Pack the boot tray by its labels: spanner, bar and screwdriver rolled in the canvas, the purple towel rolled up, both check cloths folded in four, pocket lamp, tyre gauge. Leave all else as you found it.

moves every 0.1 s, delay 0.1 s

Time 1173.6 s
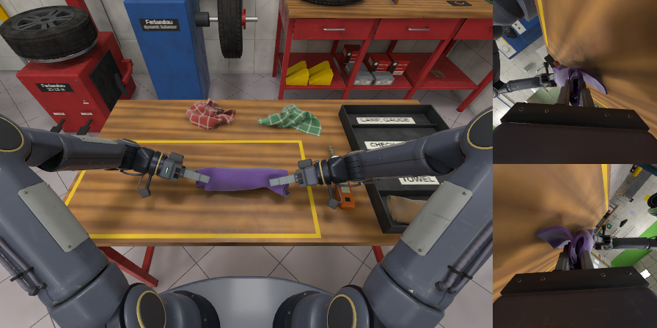C552 R517642341408540505465427441017e586553297 L471641344592539493475571566016e407558299 E500552

R503499500485508503500 L496500501484492499500
R504499500485507502500 L496500501484492500500
R505500500485507502500 L496500500484493501500
R505501501485508501500 L496501500484493502500
R504501501484508501500 L496502501483493502500
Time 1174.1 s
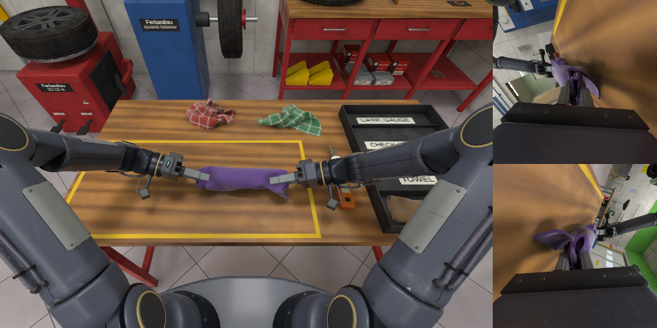C552 R517642341407537505464412469017e585554299 L471641344593536493469587538016e407559300 E500552

R504501500484507501500 L496501500483493502500
R505501501484507501500 L496501500484493502500
R504501501485508501500 L495502500484493502500
R504502500485508501500 L495502500484493502500
R505502500484508501500 L495502500484492502500
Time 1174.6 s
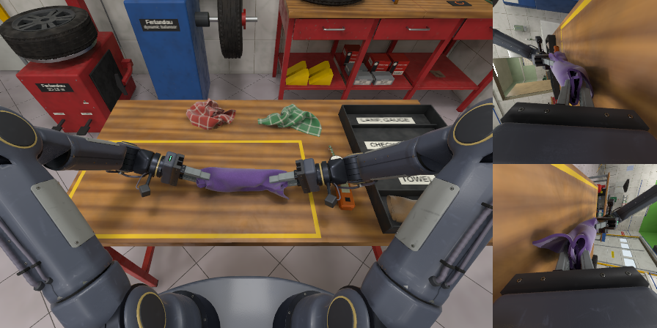C552 R517643342407536505464407499017e584554300 L471642344593536493465593506015e409559302 E500552

R505502500484508500500 L496502500484493502500
R505502500484508499500 L496503500484493504500
R505503500485508497500 L495503500485492505500
R505504500484508496500 L496503499485492506500
R504504500484508497500 L496504499485493506500
